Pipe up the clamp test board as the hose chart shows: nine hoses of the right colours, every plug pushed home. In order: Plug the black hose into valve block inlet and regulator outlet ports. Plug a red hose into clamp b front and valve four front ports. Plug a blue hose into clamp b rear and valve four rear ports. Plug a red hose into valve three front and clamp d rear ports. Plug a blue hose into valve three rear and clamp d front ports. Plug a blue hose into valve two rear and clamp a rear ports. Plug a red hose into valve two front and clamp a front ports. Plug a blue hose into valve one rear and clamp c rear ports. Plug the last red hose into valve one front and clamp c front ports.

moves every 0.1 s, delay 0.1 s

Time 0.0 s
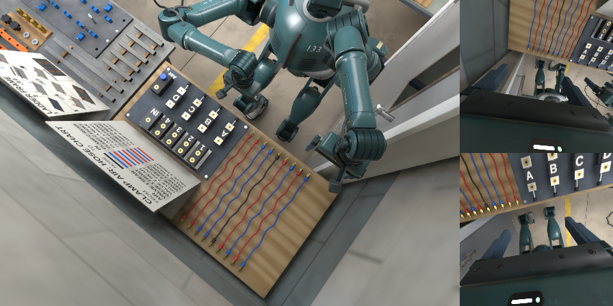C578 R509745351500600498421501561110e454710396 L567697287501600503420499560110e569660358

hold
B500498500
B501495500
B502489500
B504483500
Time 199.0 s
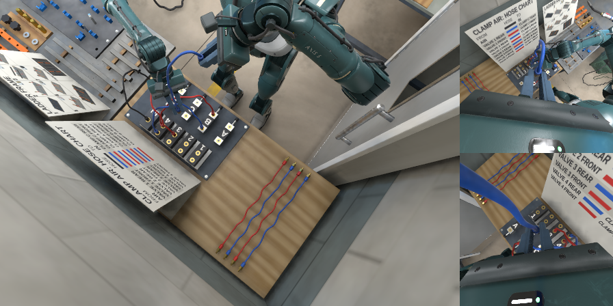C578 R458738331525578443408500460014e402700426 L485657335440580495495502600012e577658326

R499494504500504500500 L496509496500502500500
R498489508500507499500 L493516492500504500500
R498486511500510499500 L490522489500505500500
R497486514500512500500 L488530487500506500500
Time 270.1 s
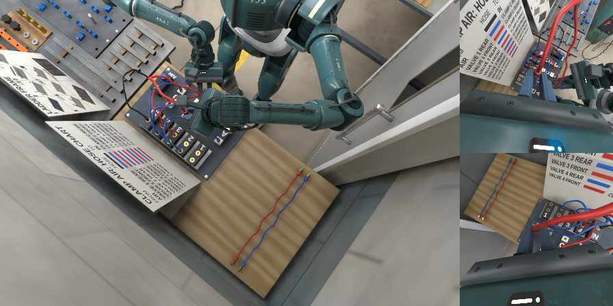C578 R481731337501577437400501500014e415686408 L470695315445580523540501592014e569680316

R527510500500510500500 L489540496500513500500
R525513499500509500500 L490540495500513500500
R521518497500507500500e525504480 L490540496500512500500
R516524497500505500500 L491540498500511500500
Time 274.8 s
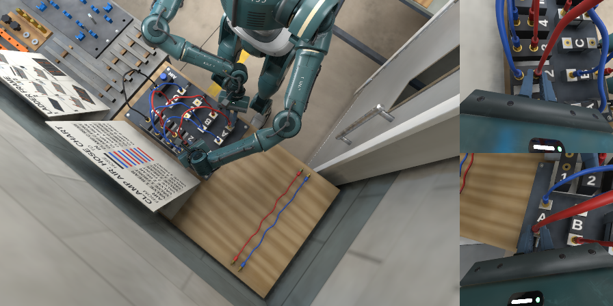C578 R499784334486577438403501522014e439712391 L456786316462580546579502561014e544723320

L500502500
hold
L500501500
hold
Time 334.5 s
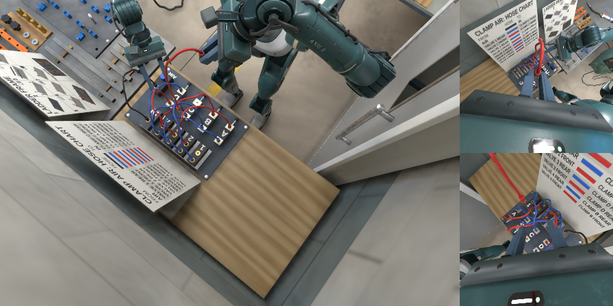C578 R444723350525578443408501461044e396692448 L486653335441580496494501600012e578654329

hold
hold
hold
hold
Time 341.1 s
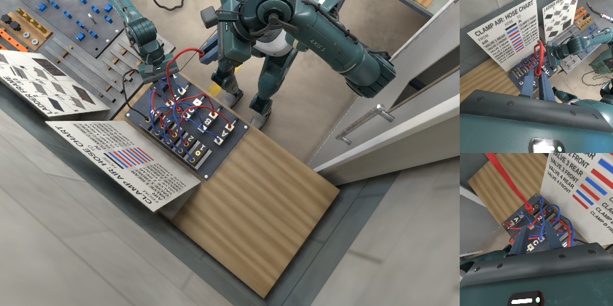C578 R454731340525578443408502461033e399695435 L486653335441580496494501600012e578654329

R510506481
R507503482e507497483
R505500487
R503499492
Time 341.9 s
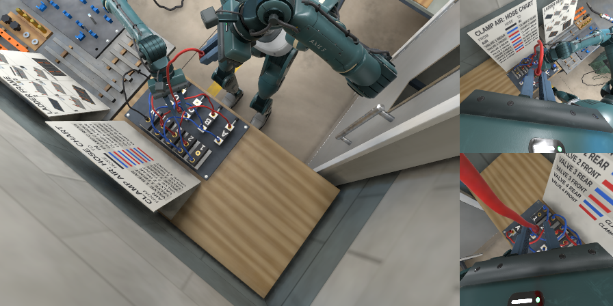C578 R460734330526578442408501461029e403695424 L486653335441580496494501600012e578654328

R500500501500500500496
hold
R500500500
hold
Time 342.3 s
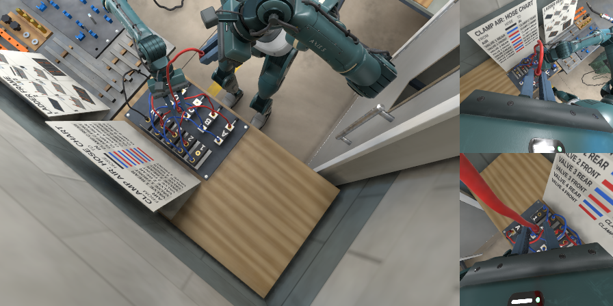C578 R459734330526578442408501461028e403695425 L486653335441580496494501600012e578654329

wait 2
R501499500
R501499500500500500494
hold
R500499500
hold
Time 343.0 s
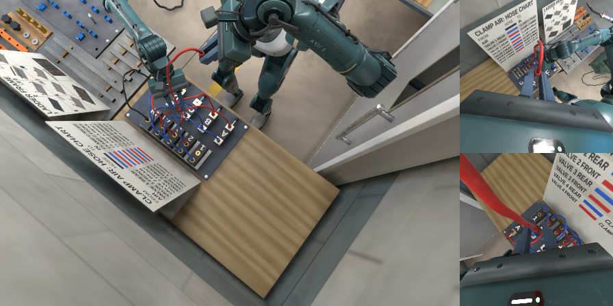C578 R460734330525578442408501461022e403695424 L486653335441580496494501600012e578654329

R500500499500500500478
hold
R500500500
hold
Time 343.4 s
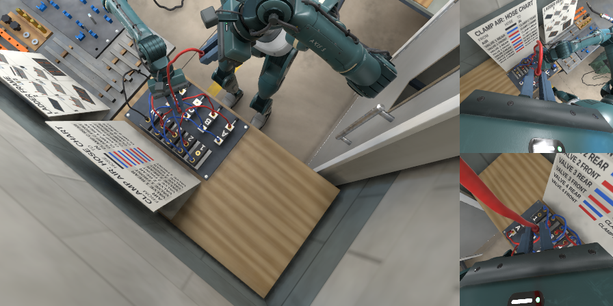C578 R460734330525578442408501461013e403695424 L486653335441580496494501600012e578654329

hold
hold
hold
hold
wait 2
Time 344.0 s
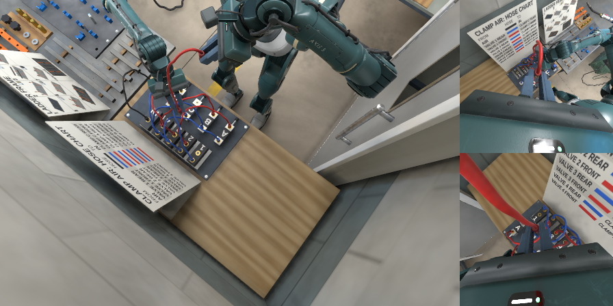C578 R460734330525578442408501461013e403695424 L486653335441580496494501600012e578654328

R500499502500501500500 L499503499500501500500
R500498506500502500500 L498507497500503500500
R501496511500505500500 L497515493500505500500
R501493515500507500500 L496523490500507500500
R501492518500508501500 L495529487500508501500
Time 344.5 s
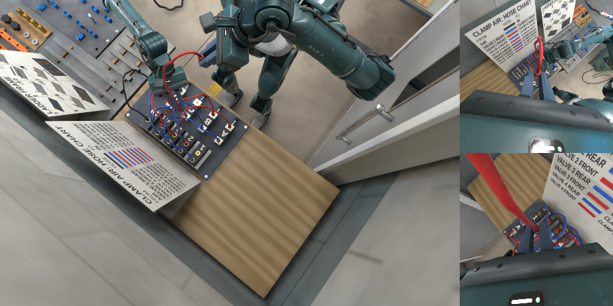C578 R460733332523578441406501465013e402694426 L485657333441580498498501600012e578656327

R500493521500510501500 L495533486500510500500
R502495520500510500500 L496535485500510500500e505521492
R502496519500510500500 L496536485500510500500
R503498518500510500500 L496536485500510500500
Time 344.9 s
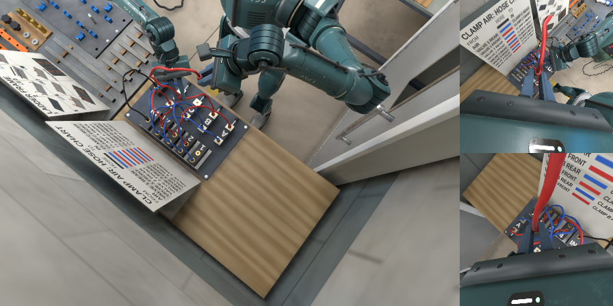C578 R460730341515578439403501478013e401691430 L483670328441580506512501599012e580665323

R504500517500511500500e500492503 L494535486500511500500
R504503516501511500500 L493537486500511500500
R503504515501510500500 L493537486500511500500e497517493
R503504515500510500500 L493536486500512500500
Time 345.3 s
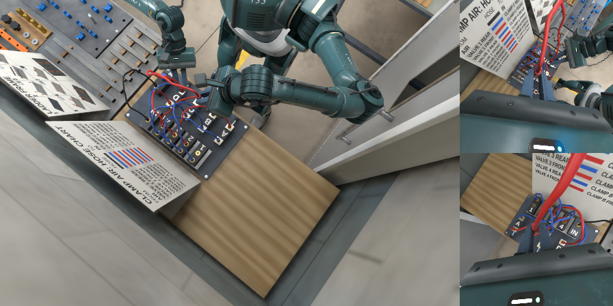C578 R461730348505578437400501493013e400689431 L480686321442580516528501596012e580675319

R503504517500510500500 L493535487500512500500
R503505517500510500500 L492535488500512500500
R503505515500510500500 L492535489500512500500
R504506515500510500500 L492535488500512500500e487514495
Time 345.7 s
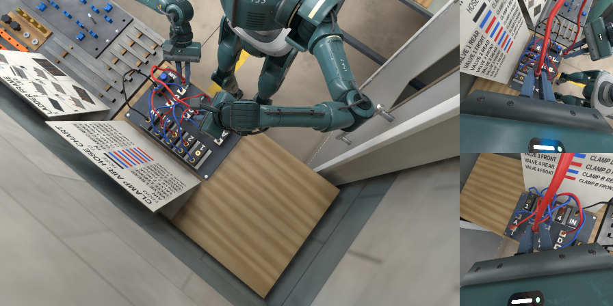C578 R461732355496578437400501508013e401688431 L477701316446580526544501590012e577682316

R504509514501510500500 L492535487500512500500
R504515513501510500500 L492535487500512500500
R503522510500510500500 L492537488500511500500
R503526506500508500500 L493537489499510500500
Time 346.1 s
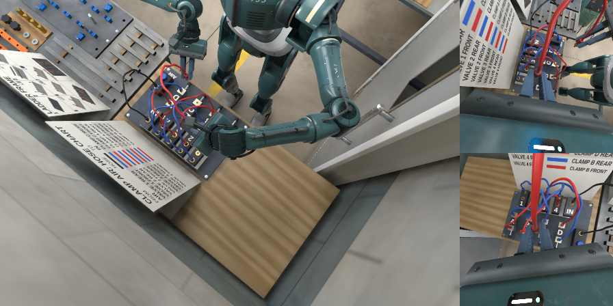C578 R463736361486578439403501523013e402688427 L474716311452580536560501580012e570689314

R503529502500506500500 L495537492499508500500e488514499
R501529501500505500500e505516489 L497537495500506500500
R500529500500504500500 L498538497500505500500e493515499
R501529499500504500500 L497539499499505500500
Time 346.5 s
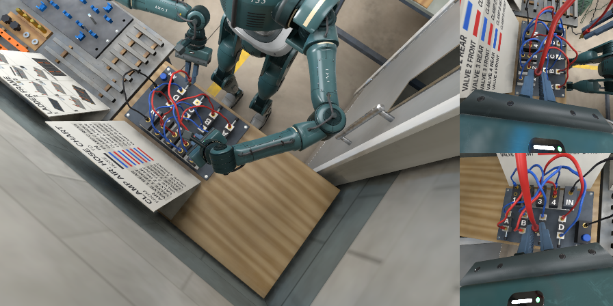C578 R463748363480578440406501533013e405695421 L471732307457580541570501572012e565695313

R502531499500504500500e506520490 L497541499500505500500
R502530498500503500500 L496537498500505500500e490516501
R503531498 L497539499500505500500
R502530498500501500500 L496537500499504500500
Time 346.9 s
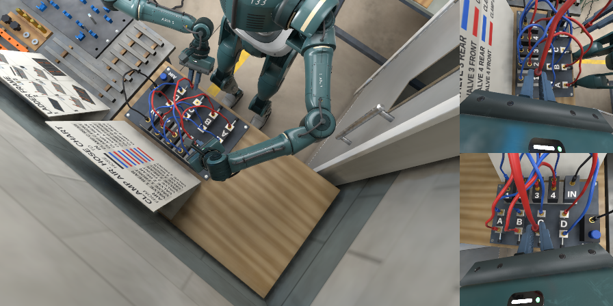C578 R464761362477578442408501538013e407703418 L470749306460580545575501566012e561704313

R501530498 L497540501500503500500
R500529497 L498539501500502500500e491516503
R499528497 L499539501
R499526498 L499535501
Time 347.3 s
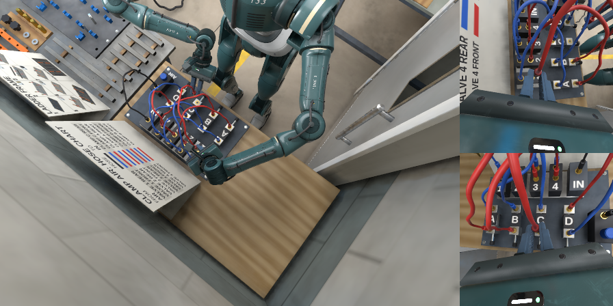C578 R464774361476578442408501539013e409711416 L468765307462580547578501562012e557710314

R500523497 L498530501
R500516497 L498520501
R501510499 L499513501
R501505500
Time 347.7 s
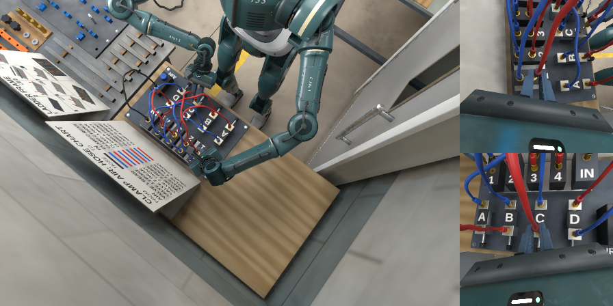C578 R464783360476578442408501539013e410717417 L468778307462580547579501562012e554717316

R500501500
Re500496498 L500500500
hold
hold
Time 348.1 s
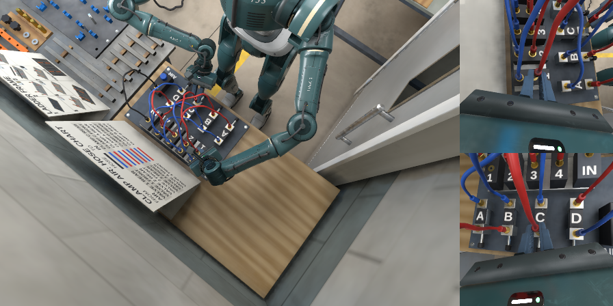C578 R464784360476578442408501539013e410717417 L468779307462580546578501562012e554717316

L500500500500501500500
hold
hold
hold
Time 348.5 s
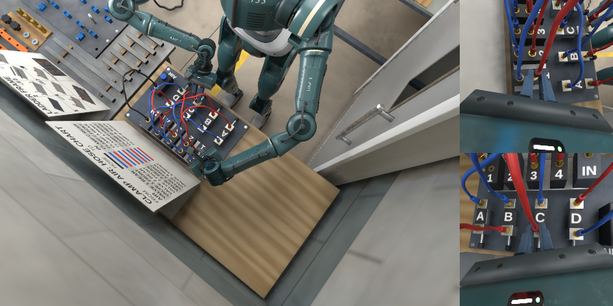C578 R464784360476578442408501539013e410717416 L468779307463580547579501561012e554717316

L500501500
L501503499
L501504499
L500504500
L500505500
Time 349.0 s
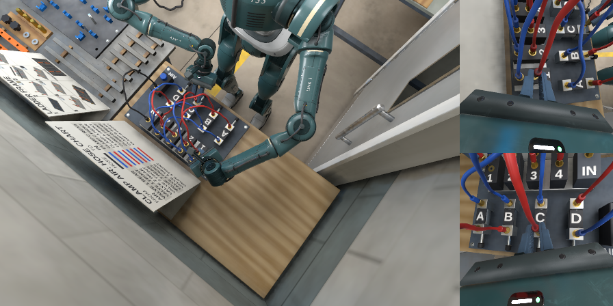C578 R464784360476578442408501539013e410717416 L468781307463580547579501561012e553718316

L501505500
L501505500
L501505500
L500505500e498499500
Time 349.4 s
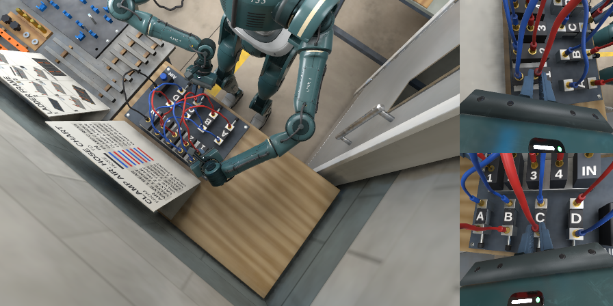C578 R464784360476578442408501539013e410717416 L468782307463580547579501561012e553719316

L500505499
L501506501
L501507501
L501508501
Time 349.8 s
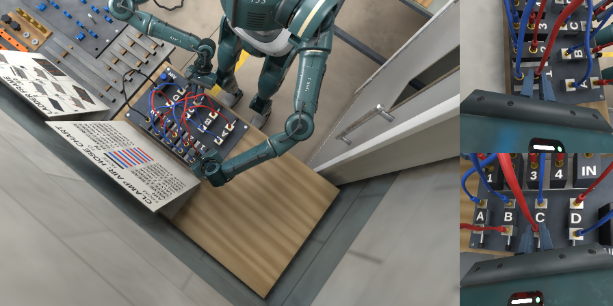C578 R464784360476578442408501539013e410717416 L468784307462580547579502562012e553719317

L501509500
L501511500
L501512500499500499500
L501512501
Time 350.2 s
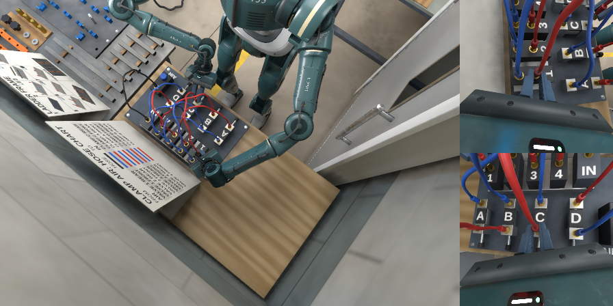C578 R464784360476578442408501539013e410717416 L468785307462579547579502561012e552720317

L500510501
hold
hold
L500508501
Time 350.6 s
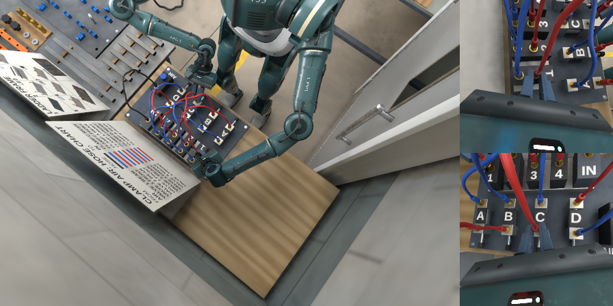C578 R464784360476578442408501539013e410717416 L468786307462580547579502561012e552720317

L501506501
L500505501
L500504502
hold
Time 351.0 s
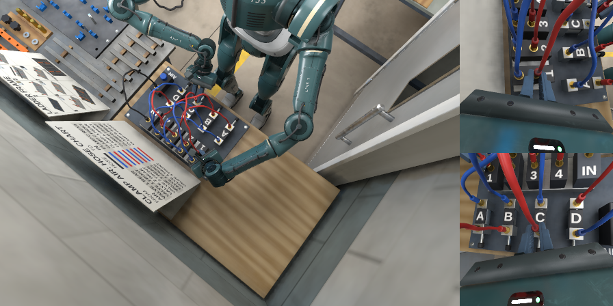C578 R464784360476578442408501539013e410717416 L468786307462580547579502561012e552720317

hold
hold
R499502501
R499503501
R500505501
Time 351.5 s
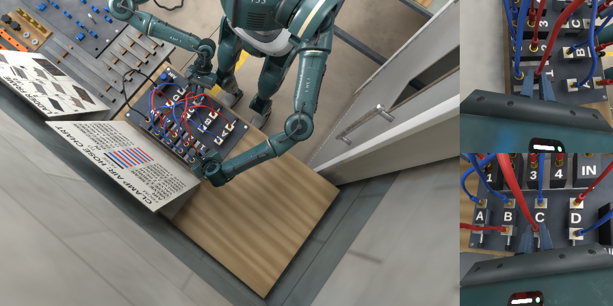C578 R464785360476578442408501539013e410717416 L468786307462580546579502562012e553720317

R500505500
R500505499
R499505499
R500505500
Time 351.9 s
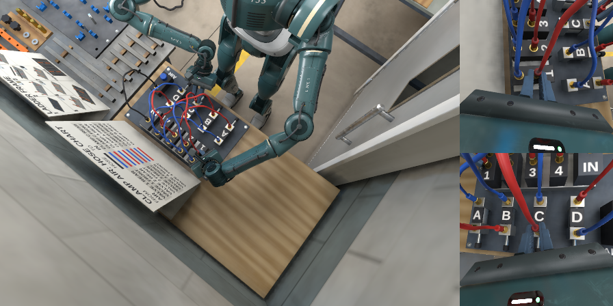C578 R464787360476578442408501539013e410719417 L468786307462580546579502562012e553720317

R500505501
R500505500
R499505499
R499506499
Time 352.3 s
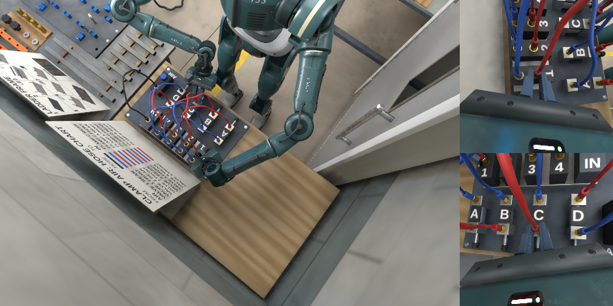C578 R464788360476578442408501539013e411720417 L468786307462580546579502562012e553720317

R499506499
R499507499
R499508499
R499510499
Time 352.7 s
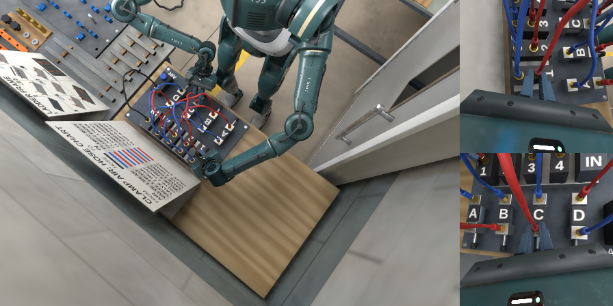C578 R464789360476577441408501539012e411721417 L468786307462580546579502562012e553720317

R499511499
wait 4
R499506499
R499505499
R499504499
R499502499
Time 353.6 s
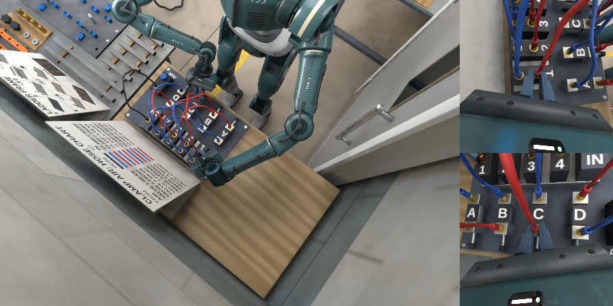C578 R464790360476577441408501539012e411722417 L468786307462580546579502562012e553720317

hold
hold
R499501500 L500502501
R499500500500500500514 L500501501500500499514
R499500500500500500508 L500501501500500499509
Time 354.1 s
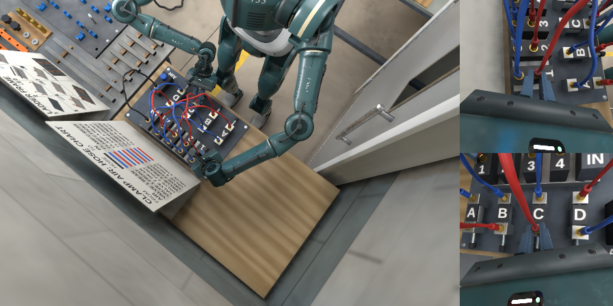C578 R464790360476578442408501539012e411721417 L468786307462580546579502562012e553720317

hold
hold
hold
hold
R501497503e500495498 L501498498
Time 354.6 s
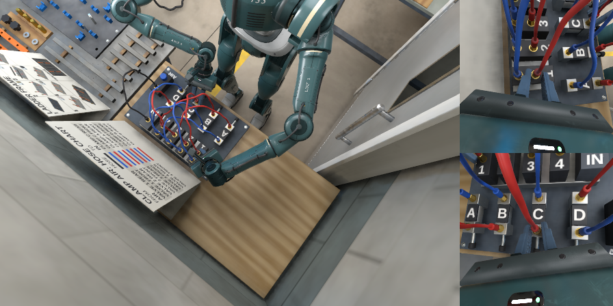C578 R464790360476578442408501539020e411721418 L468786307463580546579501562021e552720317

R502492506 L504495496
R504484510501500499500 L508491492
R506478513503500499505 L510487489500500500503
R507470514505499498500 L512483487500499500500
